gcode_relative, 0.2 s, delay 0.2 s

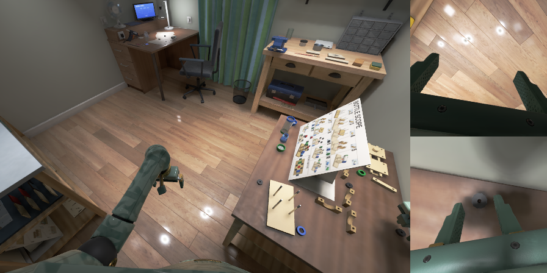R 286 -719 803, -4 -37 -93, -99 13 -1, 44. L 415 182 799, 0 0 -100, 0 100 0, 110. Base. Head 3 48. Camera 122 4 1446, 67 3 -74, 5 -100 0

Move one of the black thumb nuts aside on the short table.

T1 G91 G1 X-1.0 Y-3.5 Z-8.4
